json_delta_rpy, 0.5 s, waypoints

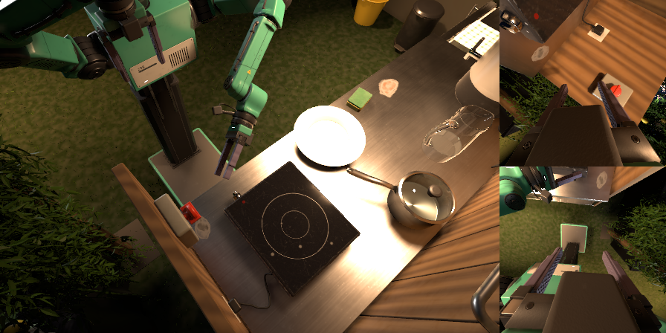R 311 -114 809, 0 0 -100, 0 -100 0, 80. L 539 -77 574, 45 -82 -36, 65 2 76, 60. Camera 842 -237 1282, -34 29 -89, 62 78 1

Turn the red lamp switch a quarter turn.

{"right": {"position": {"x": 0.0, "y": -0.5, "z": 0.2}}, "left": {"position": {"x": 54.4, "y": -83.8, "z": 101.2}, "rotation": {"roll": -3.4, "pitch": 4.4, "yaw": -5.4}}}
